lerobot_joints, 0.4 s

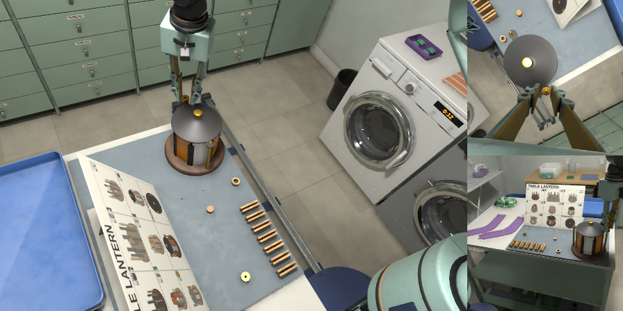R joints 65 48 77 0 55 64, 424 -837 1012, 0 0 -100, 78 -62 0, 31. Torso joints 155. Camera 712 -229 1686, -38 -43 -82, -87 48 15
{"j1.pos": 64.8, "j2.pos": 48.2, "j3.pos": 76.8, "j4.pos": 0.2, "j5.pos": 55.0, "j6.pos": 63.7, "grip.pos": 18, "t1.pos": 155.0}

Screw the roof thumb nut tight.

{"j1.pos": 64.9, "j2.pos": 48.2, "j3.pos": 76.8, "j4.pos": 0.2, "j5.pos": 55.0, "j6.pos": 26.3, "grip.pos": 18, "t1.pos": 155.0}
